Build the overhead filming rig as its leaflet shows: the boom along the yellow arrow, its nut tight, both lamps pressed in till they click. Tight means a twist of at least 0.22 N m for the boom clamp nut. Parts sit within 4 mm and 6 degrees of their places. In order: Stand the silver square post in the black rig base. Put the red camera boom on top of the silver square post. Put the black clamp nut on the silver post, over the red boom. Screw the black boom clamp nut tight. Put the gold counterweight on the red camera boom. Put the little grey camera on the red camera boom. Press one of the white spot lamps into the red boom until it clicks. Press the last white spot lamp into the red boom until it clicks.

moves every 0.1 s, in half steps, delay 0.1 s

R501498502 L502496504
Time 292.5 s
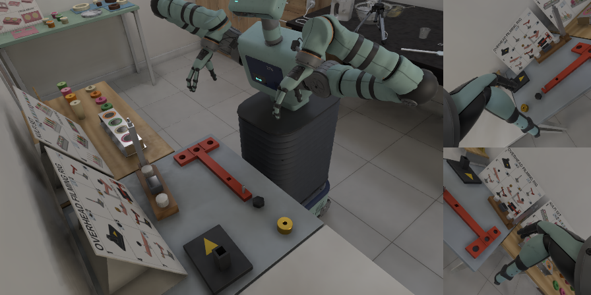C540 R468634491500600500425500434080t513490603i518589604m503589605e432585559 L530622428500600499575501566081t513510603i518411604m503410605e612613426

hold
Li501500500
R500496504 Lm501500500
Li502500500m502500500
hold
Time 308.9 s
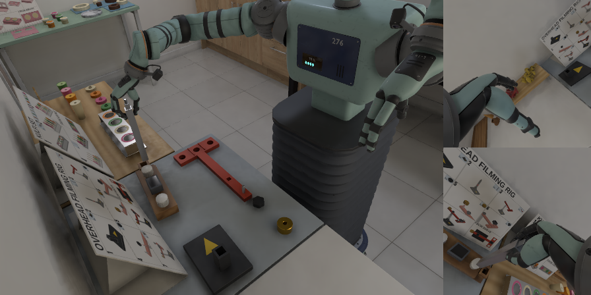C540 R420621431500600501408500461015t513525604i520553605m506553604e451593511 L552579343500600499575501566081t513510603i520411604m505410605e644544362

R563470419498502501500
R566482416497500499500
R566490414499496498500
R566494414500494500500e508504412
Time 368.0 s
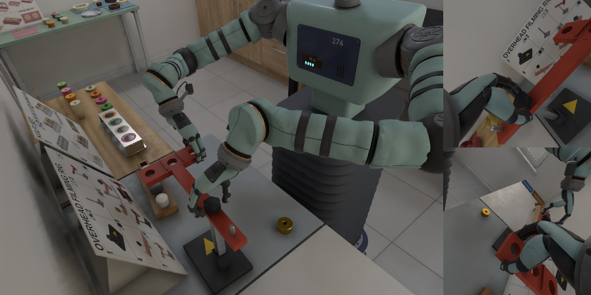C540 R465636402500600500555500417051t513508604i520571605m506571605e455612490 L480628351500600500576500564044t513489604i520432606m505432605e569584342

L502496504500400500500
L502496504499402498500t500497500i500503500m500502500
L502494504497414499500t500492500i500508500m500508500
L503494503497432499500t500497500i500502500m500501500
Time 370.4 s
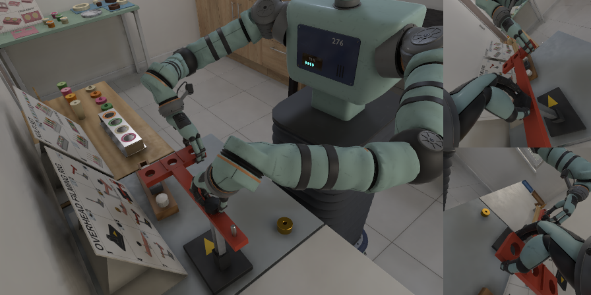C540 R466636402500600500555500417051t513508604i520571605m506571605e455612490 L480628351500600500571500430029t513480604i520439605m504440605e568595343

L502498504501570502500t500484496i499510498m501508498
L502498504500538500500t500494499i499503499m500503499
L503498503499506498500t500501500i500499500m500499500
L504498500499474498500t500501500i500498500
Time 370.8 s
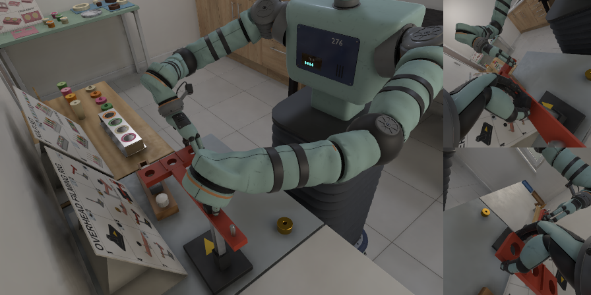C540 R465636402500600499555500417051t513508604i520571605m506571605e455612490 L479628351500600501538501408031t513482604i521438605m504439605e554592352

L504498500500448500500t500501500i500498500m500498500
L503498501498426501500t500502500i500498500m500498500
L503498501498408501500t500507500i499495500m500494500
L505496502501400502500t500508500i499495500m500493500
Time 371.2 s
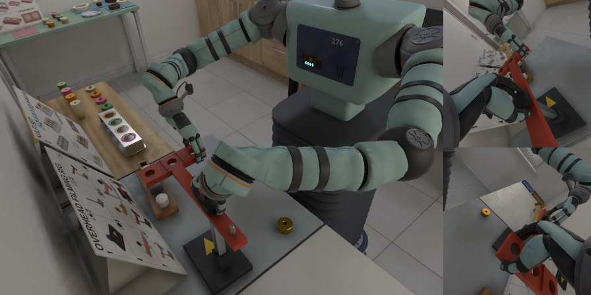C540 R465636402500600500555500417051t513508604i520571605m506571605e455612490 L480629351501600499574499433035t513484604i521435605m504436605e564594346

L505496502502400504500t500505500i500497500m501496500
L502496504501400502500i500500499m501500500
L500494504501400502500i500501500
L502496504501400502500m500501500
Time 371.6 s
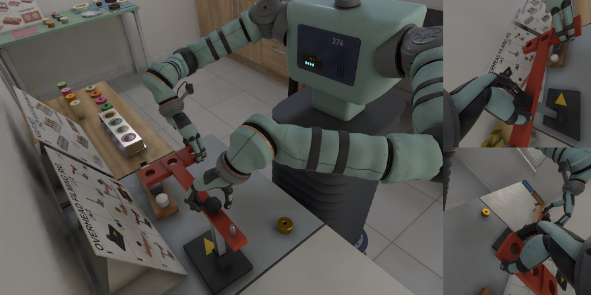C540 R466636402500600500555500417051t513508604i520571605m506571605e455612490 L480629351500600500599500513045t513490604i520432605m505432605e575588339

L502498504501400502500t500499500
L501496502500400500500
L501496502497400499500
L501496502497400499500
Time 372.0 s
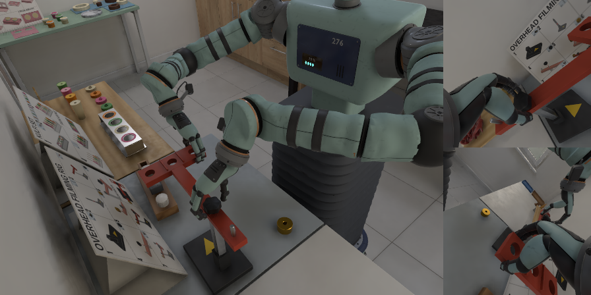C540 R465636402500600500555500417051t513508604i520571605m506571605e455612490 L480629351500600501570500571044t513489604i520432605m505432605e569583342

L501494502497402499500t500497500i500503500m500503500
L502494504499414498500t500492500i500508500m500508500
L502494504499432498500t500497500i500501500m500501500
L503496503497462499500t501487498i500506499m500505499
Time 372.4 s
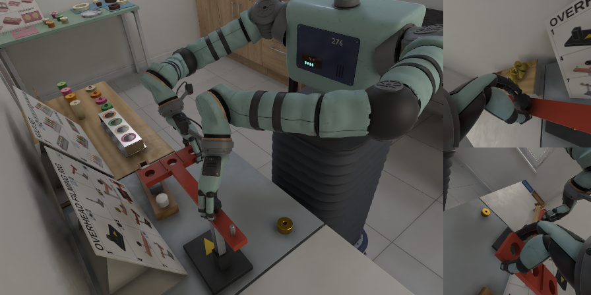C540 R465636402500600500555500417051t513508604i520571605m506571605e455612490 L480629352500600500503500600035t512485605i520437605m505437605e552575353

Lt502477494i499509498m500509497
L504496500500498500500t503470490i499514497m500513496
hold
L504494498500504500500t504470489i498515496m499513496
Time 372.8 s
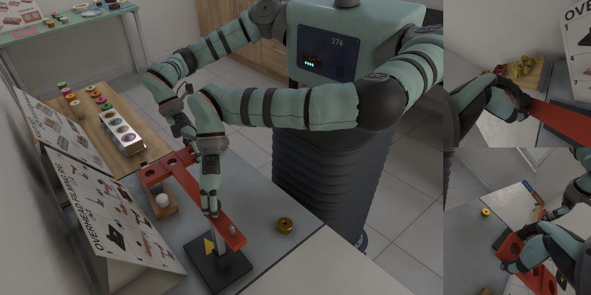C540 R465636402500600499555499417050t513508604i520571605m506571605e455612490 L480629352500600499498501600029t512481604i520439605m505440604e551575355

L502496499500526500500
L502496499500552500500
L504498498502576499500
L504498500502594499500
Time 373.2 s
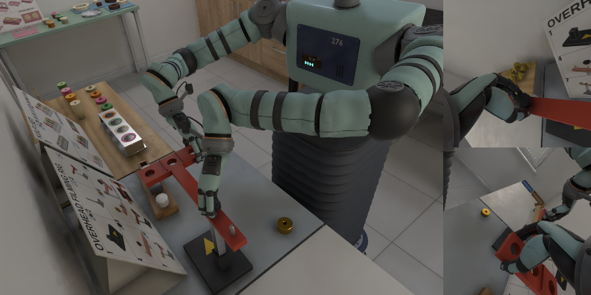C540 R465636402500600499555499417050t513508604i520571605m506571605e455612490 L480629352500600499525501597028t513481604i519439605m504441604e555577351

L504496500500602500500
L503496501500602500500t502472490m501511496
L503496501500602500500t501473491i499514497
L503496503501602502500t501474492m501510497
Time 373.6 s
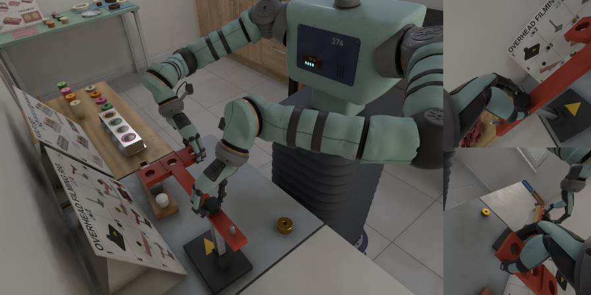C540 R465636402500600500555500417051t513508604i520571605m506571605e455612490 L480629351501600499589499545028t513481604i520439605m505441604e572586340

L503496501501602502500t501475492
L502498499501602502500t502476492i499513497
L502498499503600501500t502477493m500510497
L503498501503600501500t501478493i499512497
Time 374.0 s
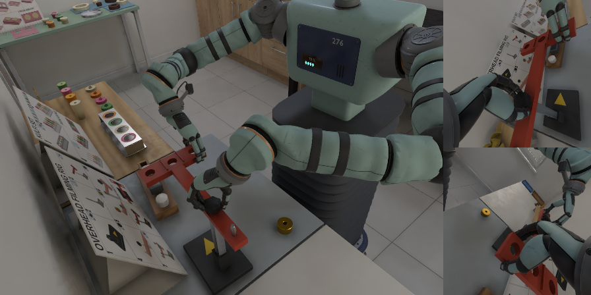C540 R466636402500600500555500417051t513508604i520571605m506571605e455612490 L480629351500600500595500470029t513481604i520439605m506440605e574592340

L503498501500602500500i498512497
L501498502500598500500t501479494
L502498504500586500500t501477493i498513497
L503496503500568500500t501482495i499511498m499509497
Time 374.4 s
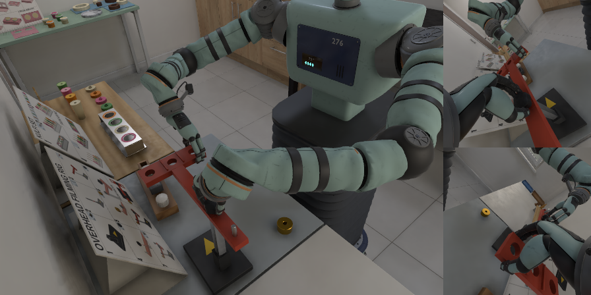C540 R465636402500600500555500417051t513508604i520571605m506571605e455612490 L480629351499600501551501414029t513481604i520439605m506440605e559593348

L503498503498538501500t500494499i500504500m500503500
L505498502497506499500t500501500i500499500m500499500
L504496500499474498500t500501500
L504498498500448500500t500501500i500498500m500498500
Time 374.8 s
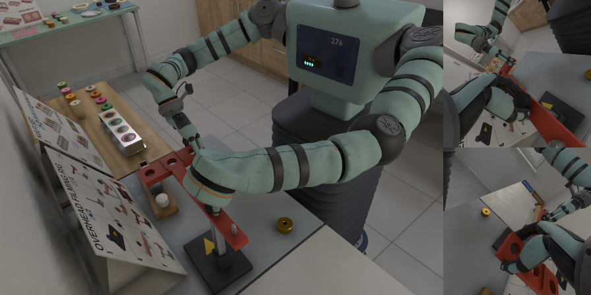C540 R465636402500600500555500417051t513508604i520571605m506571605e455612490 L480629351500600501540501408032t512482604i520437606m505438605e554592352

L504498500498424501500t501502500i500498500m500498500
L504496500498406501500t501507500i500494500m500495500
L503496501501398502500i499493500m500494500
L503496503501398502500t500505500i499495500m500496500
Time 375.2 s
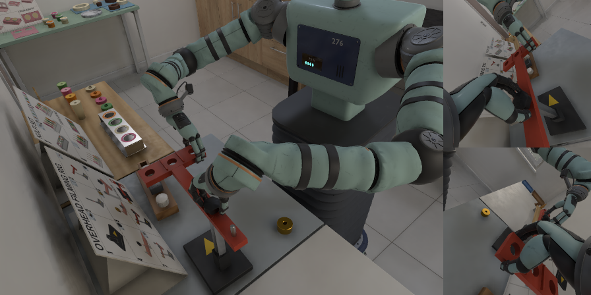C540 R466636402500600500555500417051t513508604i520571605m506571605e455612490 L480629351501600499590499456042t513488604i520432605m505433605e572593341

L502494504501400502500i499500500m500499500
L502496504501400502500i500502500
L502496504501400502500
L502496504499402503500
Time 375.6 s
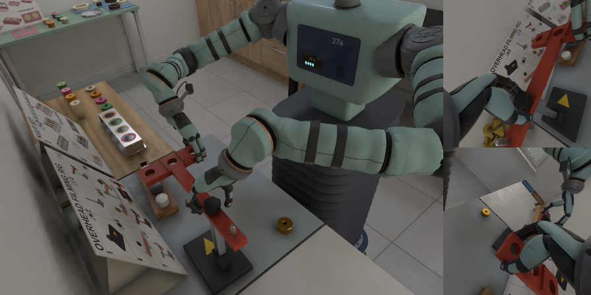C540 R465636402500600500555500417051t513508604i520571605m506571605e455612490 L480629351501600500595499532045t513490604i520432606m506432605e574586340

L502496504498402501500t500499500i500501500
L500494504500400500500
L500494504498398501500
L502496504497402499500t500497500i500503500m500503500
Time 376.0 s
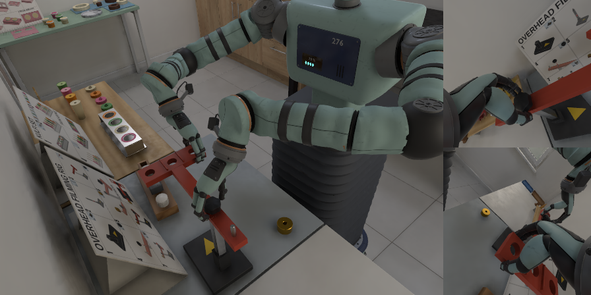C540 R465636402500600500555500417051t513508604i520571605m506571605e455612490 L480629351499600500547500588044t513489604i520432606m506432605e562579346

L503496503497416499500t500492500i500508500m500509500
L503494503499434498500t500497500i500501500m500502500
L503494503499462498500t501488498i500505499m500505498
L503496503499486498500t502478495i499509498m499508497
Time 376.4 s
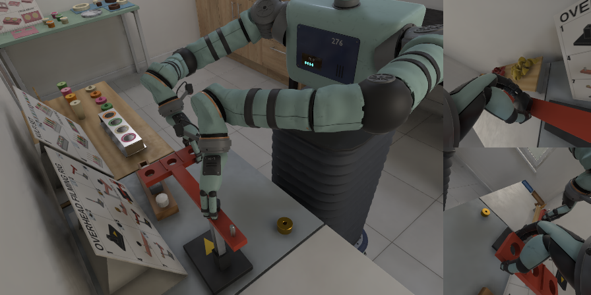C540 R465636402500600500555500417051t513508604i520571605m506571605e455612490 L480628352500600500499500600035t512485604i520437605m506437605e552574354

Lt503470491i499514497m499513496
Lm500510497
L502496499500506500500t504470489i498515496m500513496
L502496499500526500500i498516496
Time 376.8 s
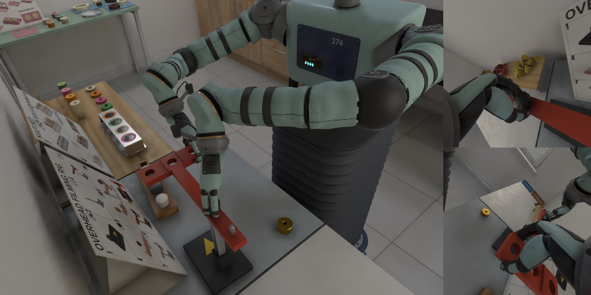C540 R465636402500600499555500417050t513508604i520571605m506571605e455612490 L480628352500600499499501600029t511481604i520439605m505441604e551574354

L502498499500552500500i498515496
L502498499500576500500
L503498501502594499500e566534450
L503498501503600501500t504472490m500512496
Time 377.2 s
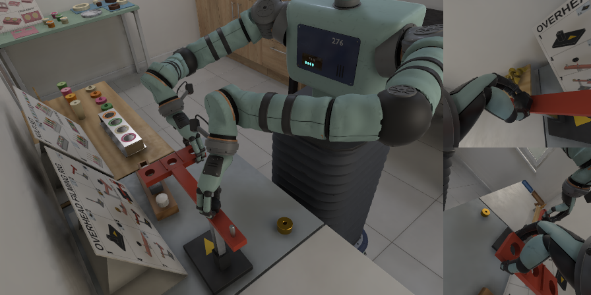C540 R466636402500600500555500417050t513508604i520571605m506571605e455612490 L480628352501600499541500591028t512481604i520439605m505441604e558578348

L503498501501602502500t503474491i499514496m500511496
L501498502501604502500t503475492i499514497m500510497
L501498502501604502500t502476492i499513497
L501498502501602502500t502477493
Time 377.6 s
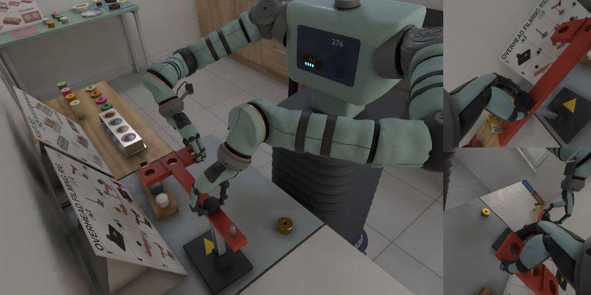C540 R466636402500600500555500417051t513508604i520571605m506571605e455612490 L480628351500600500596500527028t513481604i520439605m505441604e574586339

L501500502501602502500t502478493
L501500502501602502500i498513497m500509497
L501498502500602500500
L501498502502602499500t501476493m500510497
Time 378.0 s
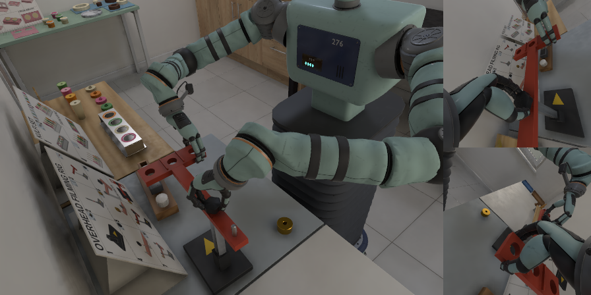C540 R465636402500600500555500417051t513508604i520571605m506571605e455612490 L480629351500600499588500452028t513481604i520439605m505441605e571593341

L502498504503598501500t501474491i499515496m500511496
L502498504501586502500i499516496m500512496
L503498503500568500500t501480494i499512497m500509497
L505498502497536499500t500493498i499504499m500503499
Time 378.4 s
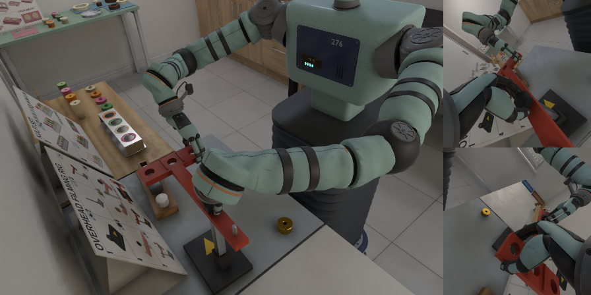C540 R465636402500600500555500417050t513508604i520571605m506571605e455612490 L479629351499600501541502409028t513480604i520439605m506440605e555592351

L505498502497506499500t500501500i499499500m500499500
L504500500500474500500t500502500i499499500m500499500
L504500500500448500500t500502500i500498500m500499500
L504502500500424500500t501502500i500498500m500498500
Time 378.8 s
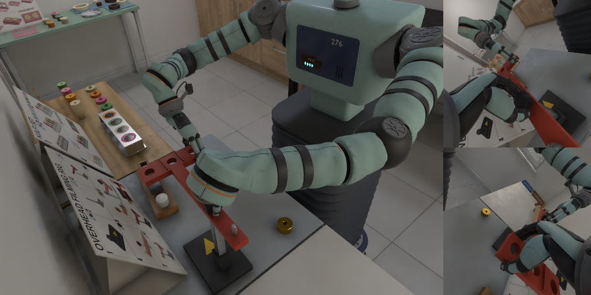C540 R465636402500600500555500417050t513508604i520571605m506571605e455612490 L479629351500600500554500416034t513483604i519436605m505438605e560593348

L504502500500406500500t501506500i500495500m500495500
L503502503500400500500t500506500i500494500m500493500
L502500504499400503500i500497500m500495500
L500498506499400503500i501500500m500499500
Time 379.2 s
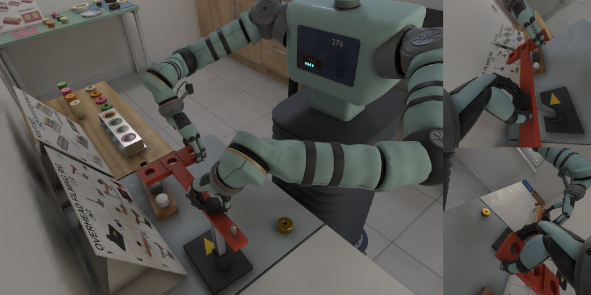C540 R466636402500600500555500417051t513508604i520571605m506571605e455612490 L480630351501600499594499465044t513488604i520431605m505433605e571593341

L502496506501400502500i500502500
L502496504501400502500i500501500
L499496503499402503500t500496500i500503500m500502500
L499494503499414503500t500491500i500508500m500507500
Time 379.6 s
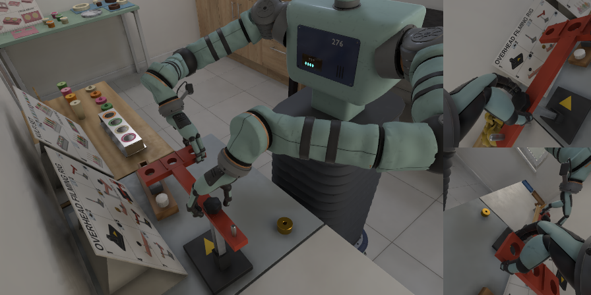C540 R465636402500600500555500417051t513508604i520571605m506571605e455612490 L480630351500600500588500548044t513489604i520433605m505433605e572584341

L501494502498432501500t500488500i500512500m500511500
L503496503498462501500t500492500i500512500m500512500
Rt500520498i500490499m499488497 Lt500501500i500506500
Lt502489498i499504499m500502499
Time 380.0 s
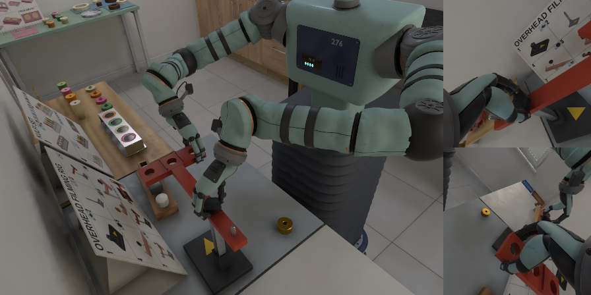C540 R465636402500600500555500417051t513508604i520571605m505571605e455612490 L480630351499600499568501573031t511485605i521441606m506442606e567581343

Lt504475493i498508497m499506496
L502498504500504500500t505466489i498512496m499509495
L502496504500522500500t505469489i498514495m499511495
L502496504500546500500t505469489i498518495m500514495
